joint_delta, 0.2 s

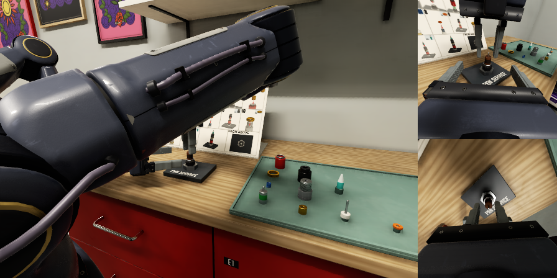R joints 18 64 63 80 -71 86 -91, 543 -96 81, 0 0 -100, -60 -80 0, 34. L joints 3 66 15 120 150 68 -31, 502 -60 64, 73 -68 -9, -68 -73 0, 110. Torso joints 530. Base. Camera 16 -403 288, 87 40 -29, 41 -91 -3

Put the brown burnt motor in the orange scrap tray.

R509518499510482489507502 L500502499499499501500500 T501 B500500500
